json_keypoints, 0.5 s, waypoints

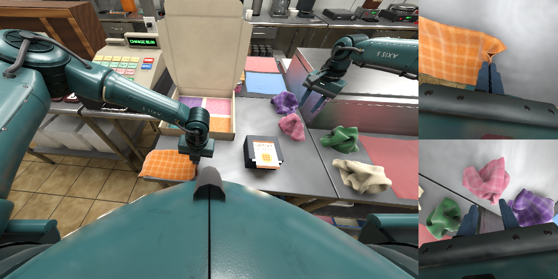R 560 -401 134, 0 0 -100, 77 63 0, 40. L 366 50 32, 1 10 -100, -10 -99 -10, 2. Base. Head 0 52. Camera 104 0 496, 62 0 -79, 0 -100 0
{"right": {"points": [559.1, -400.6, 254.1, 536.5, -419.5, 134.0, 582.8, -381.5, 134.2]}, "left": {"points": [364.0, 38.8, 151.1, 364.5, 39.3, 30.6, 366.6, 61.2, 32.8]}, "base": [0.0, 0.0, 0.000], "head": [0.001, 0.908]}

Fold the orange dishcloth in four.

{"right": {"points": [559.2, -400.8, 253.9, 536.5, -419.7, 133.8, 582.8, -381.6, 134.0]}, "left": {"points": [368.3, 75.1, 182.5, 367.8, 67.4, 62.2, 370.1, 90.1, 62.9]}, "base": [-0.2, 0.0, 0.000], "head": [-0.002, 0.906]}
